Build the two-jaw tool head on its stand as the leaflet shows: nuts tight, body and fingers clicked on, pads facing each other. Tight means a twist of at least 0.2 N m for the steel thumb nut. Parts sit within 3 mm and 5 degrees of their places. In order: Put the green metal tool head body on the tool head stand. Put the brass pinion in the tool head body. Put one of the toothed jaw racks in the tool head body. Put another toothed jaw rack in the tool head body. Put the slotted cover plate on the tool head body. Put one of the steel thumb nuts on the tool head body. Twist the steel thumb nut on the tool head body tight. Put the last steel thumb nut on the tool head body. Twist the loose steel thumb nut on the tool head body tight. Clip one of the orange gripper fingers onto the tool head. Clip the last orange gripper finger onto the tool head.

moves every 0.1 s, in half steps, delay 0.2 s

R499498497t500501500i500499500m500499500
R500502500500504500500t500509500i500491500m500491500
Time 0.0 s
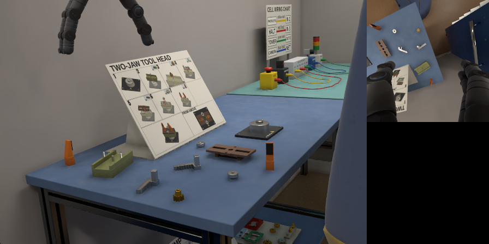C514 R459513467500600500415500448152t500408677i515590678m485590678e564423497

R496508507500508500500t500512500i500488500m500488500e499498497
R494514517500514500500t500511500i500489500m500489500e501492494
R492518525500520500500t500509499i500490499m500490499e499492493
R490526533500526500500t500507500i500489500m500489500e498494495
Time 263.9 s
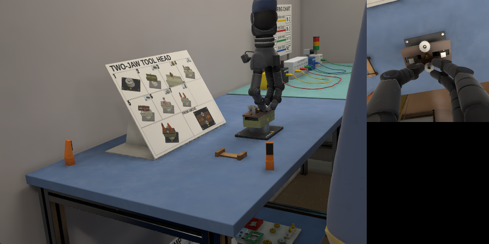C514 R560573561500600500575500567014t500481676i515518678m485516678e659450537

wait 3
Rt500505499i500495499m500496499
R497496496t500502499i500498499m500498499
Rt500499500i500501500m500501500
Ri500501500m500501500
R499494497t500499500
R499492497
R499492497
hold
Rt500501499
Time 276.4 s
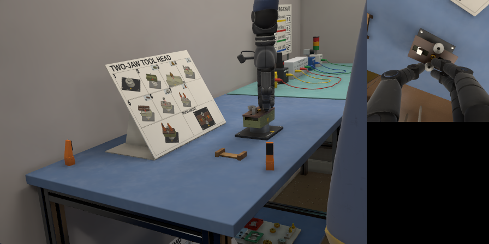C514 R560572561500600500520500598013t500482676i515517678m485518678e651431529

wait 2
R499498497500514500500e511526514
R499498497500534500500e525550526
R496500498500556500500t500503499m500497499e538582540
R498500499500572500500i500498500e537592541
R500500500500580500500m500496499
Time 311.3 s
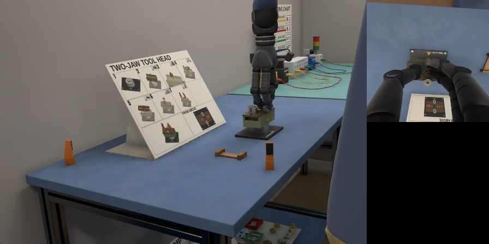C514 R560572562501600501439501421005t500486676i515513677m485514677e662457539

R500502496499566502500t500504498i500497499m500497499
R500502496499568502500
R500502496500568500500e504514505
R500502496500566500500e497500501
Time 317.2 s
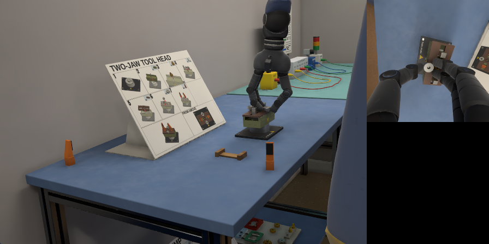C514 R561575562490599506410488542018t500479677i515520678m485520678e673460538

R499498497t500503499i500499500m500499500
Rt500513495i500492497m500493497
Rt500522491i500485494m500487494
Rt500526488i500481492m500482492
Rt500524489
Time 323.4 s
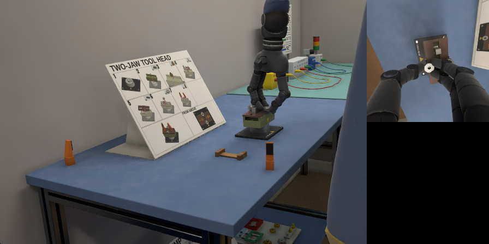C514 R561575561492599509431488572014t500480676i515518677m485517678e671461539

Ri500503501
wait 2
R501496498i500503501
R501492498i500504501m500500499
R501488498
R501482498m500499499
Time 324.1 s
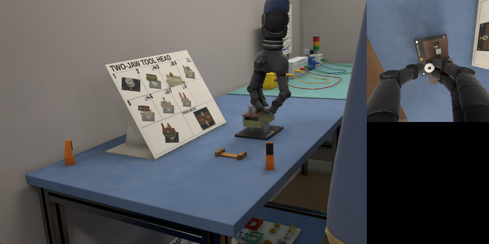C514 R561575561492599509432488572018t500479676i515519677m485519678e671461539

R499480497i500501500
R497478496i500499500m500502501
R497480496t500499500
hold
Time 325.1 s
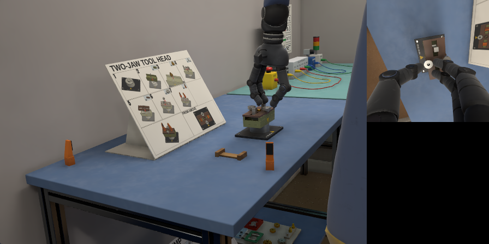C514 R561570561492599509432488572020t500478676i515521678m485521678e672459538

R485466481491484491500e463468497
R477462475490480488500i500501500e445444490
R464462466491478491500e439440487
R457470458496476495500e444460491
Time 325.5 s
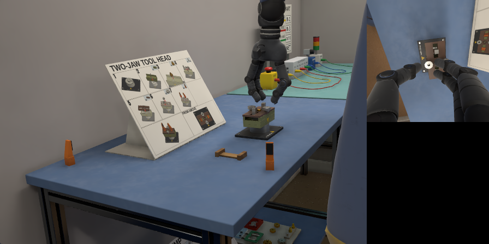C514 R560567560495600505428492569029t500473676i515525678m485525678e667455538

R449478449499476497500
R442486446498478499500
R436492445498478499500
R434494444500478500500e437488499
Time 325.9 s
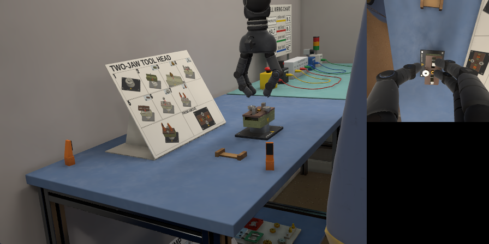C514 R551560551500600501416500554030t500473676i515525678m485525678e655445535

R435494442500476500500e439486496
R436494440500476500500e441490497
R436496440500478500500e438496498
R435496442499478502500e437496495
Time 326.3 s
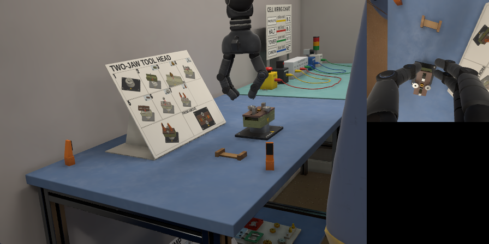C514 R537559539501600500408500539030t500473676i515525678m485525678e641441535

R433496441499478502500e438496493
R435494442499478502500e435496491
R435494442500478500500e433496490
R433494441500476500500e432496488
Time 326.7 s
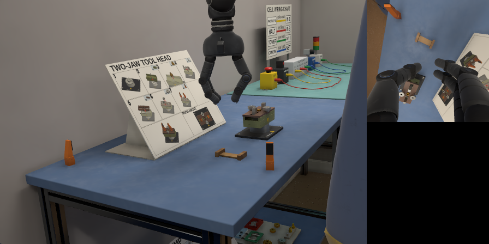C514 R523558527500600500403500523030t500473676i515525678m485525678e627439533

R433496441500476500500e433496486
R434496444499478502500e434498484
R432496448499478502500e433498482
R430496453499476502500
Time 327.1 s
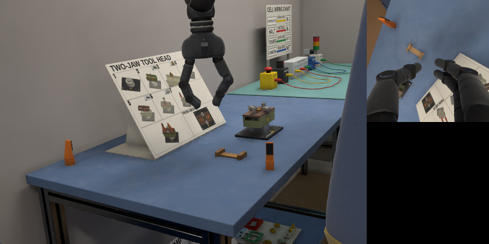C514 R511558516501600500400501508030t500473676i515525678m485525678e611437529

R426496460499476502500
R425500466498476504500
R422502476499474506500e442510482
R419502483498474508500e443516484
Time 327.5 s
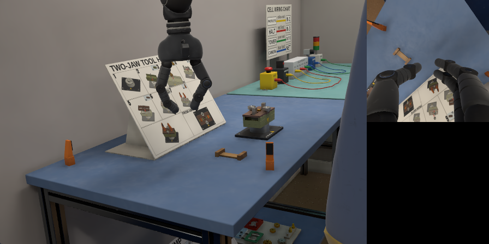C514 R496557506500600500401500490030t500473676i515525678m485525678e596436524

R414502488498472508500e442528491
R415502490496474507500
R416502489497474505500
R417504487499474506500
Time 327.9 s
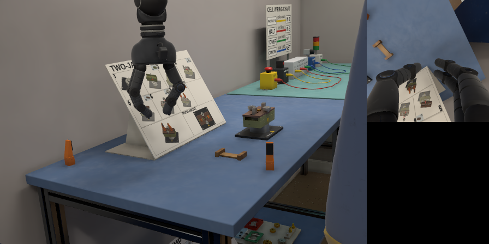C514 R476558501497600497405496468030t500473676i515525678m485525678e583439520

R414504488498474508500e440516472
R415502490498472508500
R417502491498472508500
R420504495498474508500
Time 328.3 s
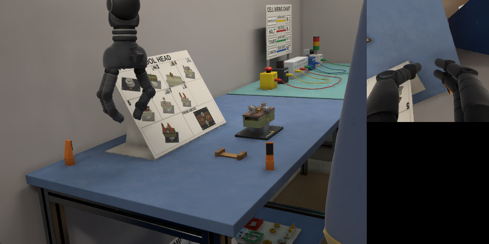C514 R457559499494600494414491450030t500473676i515525678m485525678e569443514

R420504502498474508500
R422504507499476506500
R429504520500484504500e440524460
R433506531500492504500e440528460
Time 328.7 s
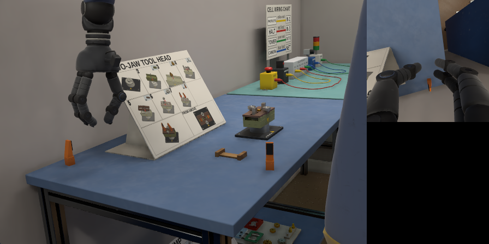C514 R442560498491599490424487436030t500473676i515526678m485525678e556447507

R438506542
R445510551
R452514554
R460520552
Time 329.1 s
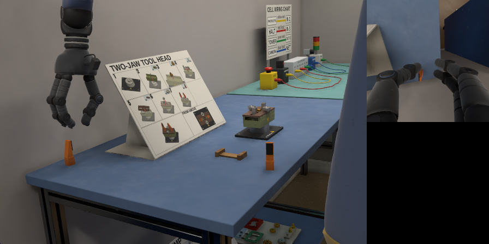C514 R425562505490599488432484428030t500473676i515526678m485525678e543452498

R472528542
R483532534
R492530525
R496518516
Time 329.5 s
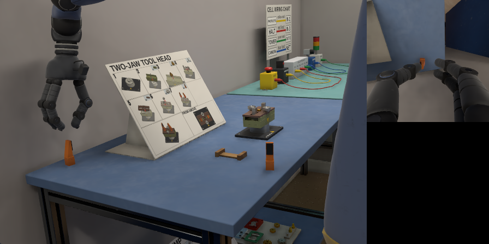C514 R415567516490599488432484428030t500473676i515526678m485525678e533462491

R501508507
hold
hold
hold
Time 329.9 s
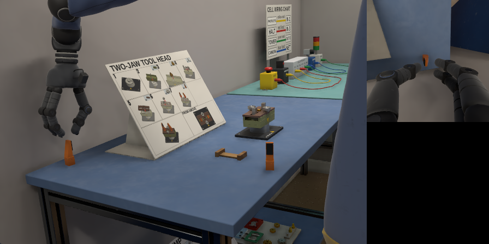C514 R414572520489599488432484428030t500473676i515526678m485525678e530467490

hold
hold
R504498497
hold
R503498499
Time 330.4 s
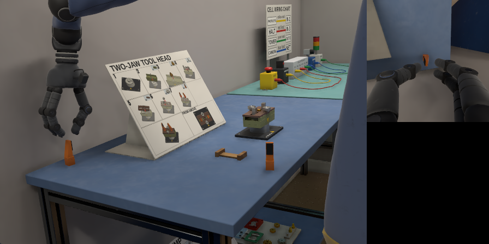C514 R414572520489599489432484428030t500473676i515526678m485525678e530467490

R503498499
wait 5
R502502496t500505500i500495500m500495500
R502510496
R502516496500498500500
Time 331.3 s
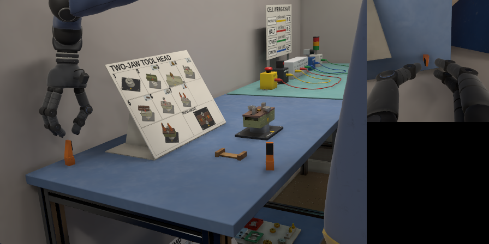C514 R414572520489599489432484428030t500473676i515526678m485525678e531467491

R502520496t500502499
R502524496t500508497i500494498m500494498
R502528496t500503499i500498499m500498499
R501526498t500507498i500494498m500495498
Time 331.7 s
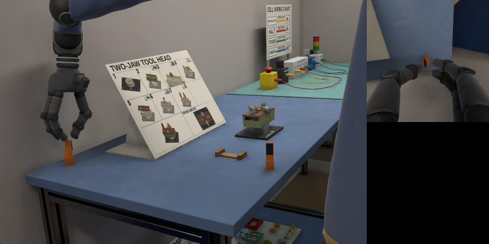C514 R414575520489599488433484428020t500478676i515521678m485521678e530469491

R501522498t500496502i500502501m500502501
R502516496t500500501i500499500m500499500
R504512497t500495502i500503502m500503502
Ri500502501
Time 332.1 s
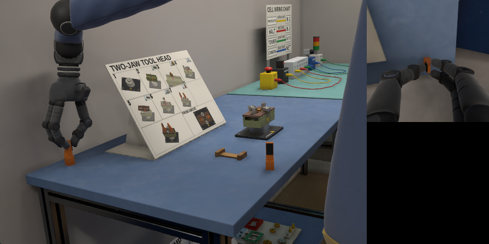C514 R414581520489599488433484428011t500483675i515517676m485517676e530472492

Rt500498501
hold
R501498498
hold
hold
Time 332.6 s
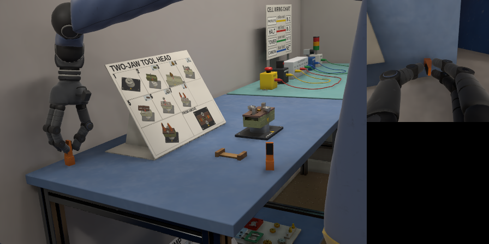C514 R414583520489599488433484428018t500479677i515519678m485520678e530473492

hold
Rt500505500i500495500m500494500
hold
Rt500505500i500495500
Rt500505500i500495500m500494500
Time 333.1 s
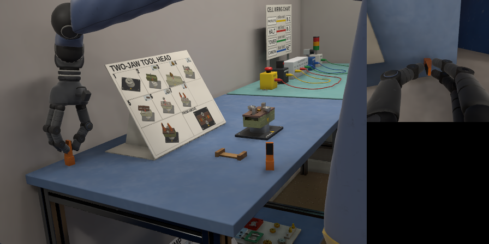C514 R414583520489599489433484428014t500481677i515518678m485518678e530474492

Rt500501500i500495500m500499500
Rt500505498i500497499m500496498
Rt500509496i500494497m500493496
Rt500513494i500492496m500490496
hold
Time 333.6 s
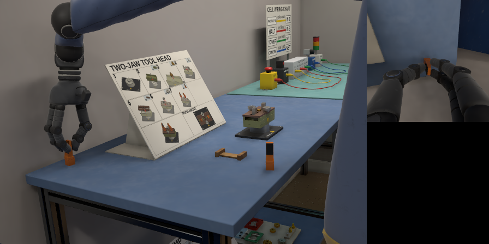C514 R414583520489599489433484428009t500483677i515514679m485515679e530474492

Rt500512495i500492497
hold
Rm500490496
hold
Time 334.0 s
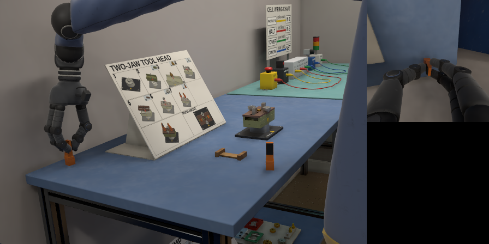C514 R414583520489599488433484428006t500485676i515514678m485514678e530474492

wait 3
R502492496t500517493i500488495m500486495
R502488496t500519492i500486494m500485494
R503484499
R503482499
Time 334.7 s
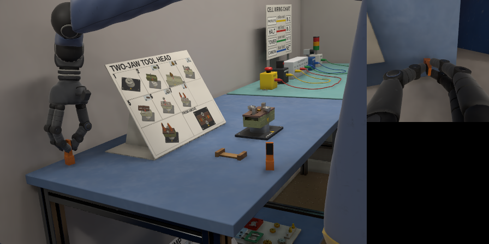C514 R414583520489599488433484428006t500485676i515514678m485514678e530473492

R504478497t500518491m500484493
R502478496i500486494
R503482499
R503486499
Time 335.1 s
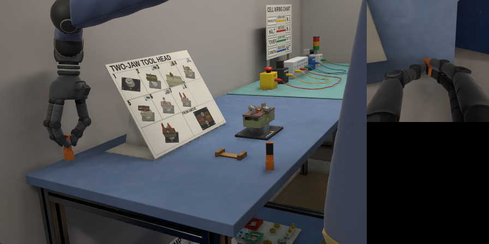C514 R414580520489599489433484428005t500486676i515513678m485514678e530471492

hold
hold
hold
hold
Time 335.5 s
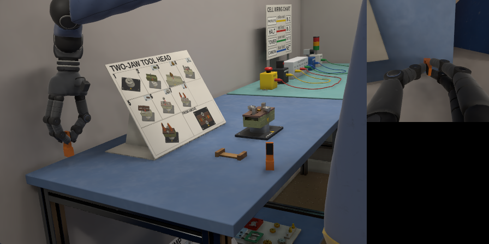C514 R414577520489599489433484428005t500486676i515513678m485514678e530470492

hold
R504486488e495496493
R506472480e499482493
R511460470e508470497
R517454462
R528454454
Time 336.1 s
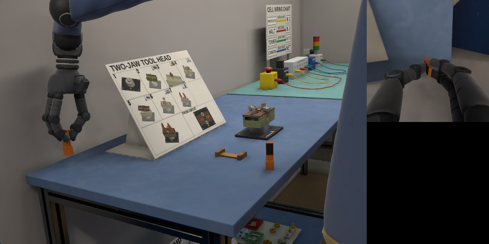C514 R414575518489599489433484428005t500486676i515513678m485514678e531467491

R538458448
R547464443
R553468444
R561474450
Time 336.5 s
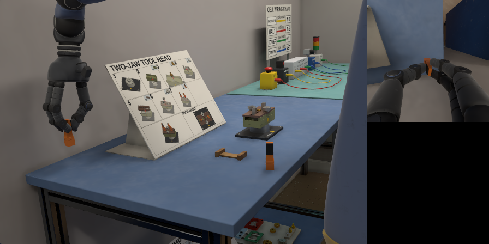C514 R420566509489599489433485428005t500486676i515513678m485514678e539456496

R567478460499498497500e552468531
R571482476498494499500e553470532
R577482485498492499500
R582484497498492499500
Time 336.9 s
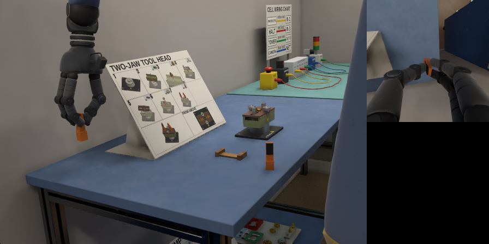C514 R432560499489599490433485427005t500486676i515513678m485514678e552447503

R586488503496492498500
R585490505496492498500
R584490507498490499500e569482533
R584490507498490499500e569480528
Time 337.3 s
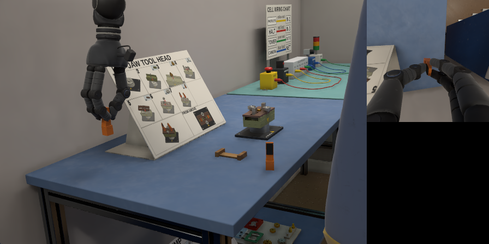C514 R450557498489599488437484424005t500486676i515513678m485514678e567441512

R585488505498492499500
R585488505498492499500
R584488507498492499500
R583490509499492497500e569486519
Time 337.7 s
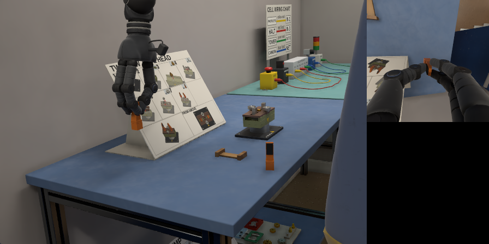C514 R468555500489599487442483420005t500486676i515513678m485514678e584437520

R580490510499492497500e567484514
R577490517498494499500e571490516
R573492528498496499500
R569494540
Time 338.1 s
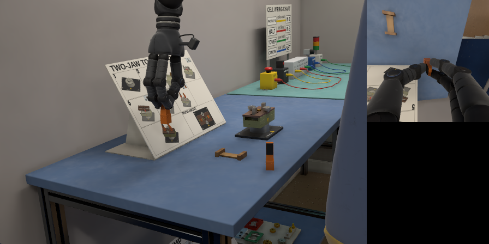C514 R487553502490599486447483417005t500486676i515513678m485514678e601433524

R566496547501498498500
R564498551e558500509
R562498554e554500508
R560498553e556502509
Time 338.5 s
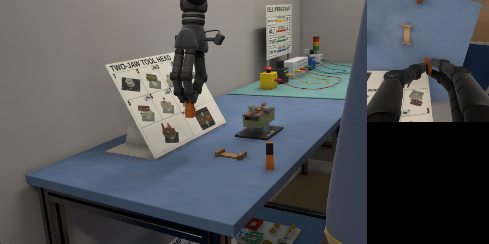C514 R502552511490598485449482416005t500486676i515513678m485514678e617433528

R561498556e556504509
R563498557e557506507
R563500557e554506505
R561500556e550506503
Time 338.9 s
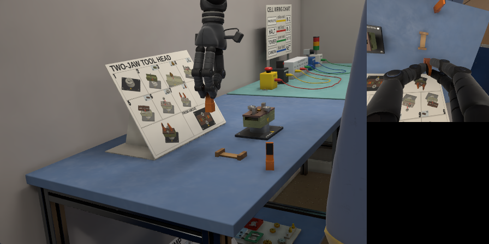C514 R516553523490598485449482416005t500486676i515513678m485514678e630433530

R559498555e548506502
R561498556e550516508
R561500556e554536518
R560506558e550538517
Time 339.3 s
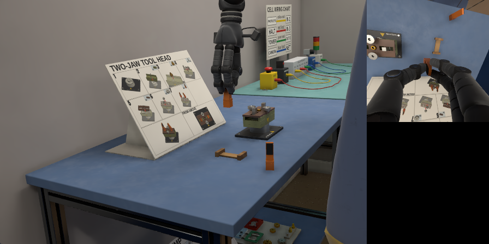C514 R529553536490598485449482416005t500486676i515513678m485514678e643433530

R557508556e541524508
R551508551e535524507
R544510545e533538515
R536512534e524538515
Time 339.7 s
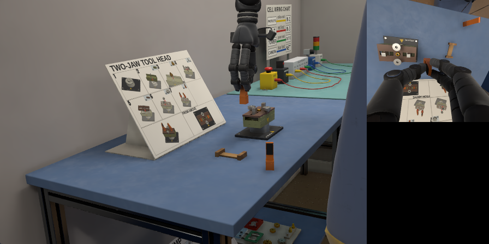C514 R543555549490598485449482416005t500486676i515513678m485514678e654439533

R525508526
R511502510
R503498499
hold
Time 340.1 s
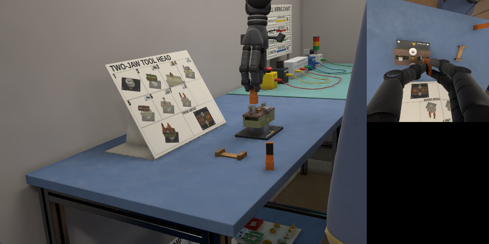C514 R551557558490598485449482416005t500486676i515513678m485514678e660445535

hold
hold
hold
hold
hold
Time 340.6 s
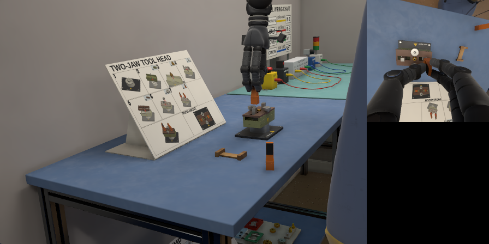C514 R551557558491599486449483416005t500486676i515513678m485514678e661445535

hold
R497496496t500517492i500485493
R496496495
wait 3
R499498497
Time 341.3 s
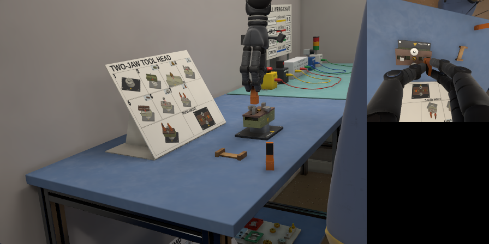C514 R551557558491599486449483416005t500486676i515513677m485513678e660445535

hold
R498500499
R498502499
R498504499
R498506499
R498504499
R498502499501500503500
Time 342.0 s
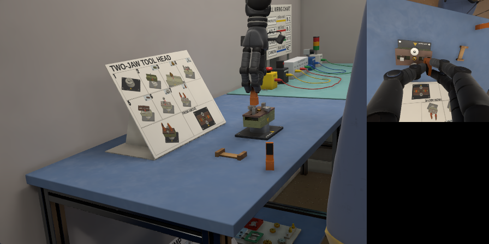C514 R550558559491599486449483416005t500486676i515513677m485513678e660446535

R498500499
R499500497
hold
hold
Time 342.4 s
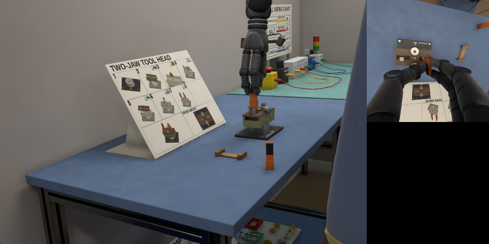C514 R550560559490598486449482416005t500486676i515513677m485513678e660447535

hold
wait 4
R501498498
hold
R501498498
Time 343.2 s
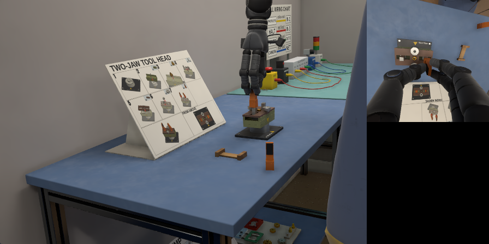C514 R550560559490598486449482416005t500486676i515513677m485513678e660447535

R501500498
hold
hold
Ri500486494m500483493
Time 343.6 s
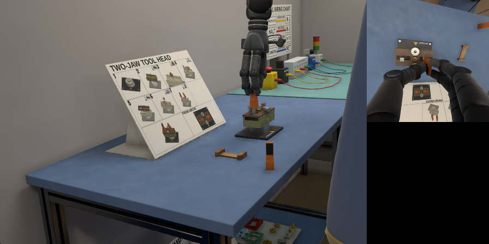C514 R551560559490598486449482416005t500486676i515513677m485513678e661447536

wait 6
R499498497
hold
R499500497
hold
R500500496
hold
R499500497
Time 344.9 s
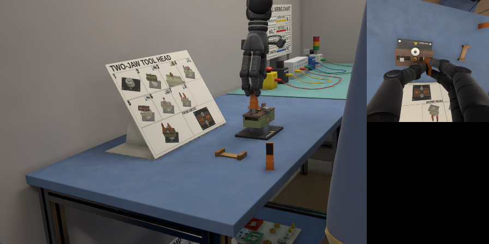C514 R550561559490598486449482416005t500486676i515513677m485513678e661448536

hold
R499500497
R499500497
R499500497
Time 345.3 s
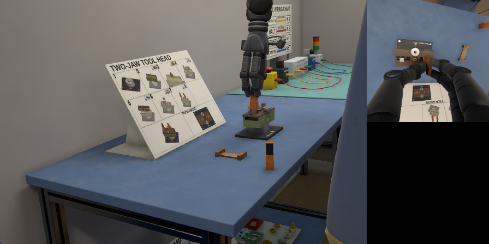C514 R551561559490598486449482416005t500486676i515513677m485513678e661448536

R499500497
R499500497
R499500497
R499502497
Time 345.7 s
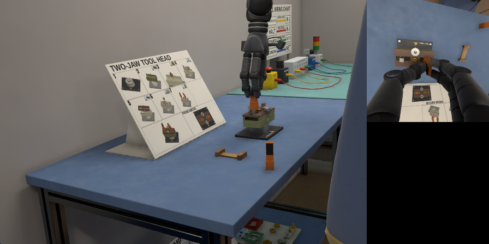C514 R550562559490598486449482416005t500486676i515513677m485513678e661448536

hold
R499502497
hold
R500500496
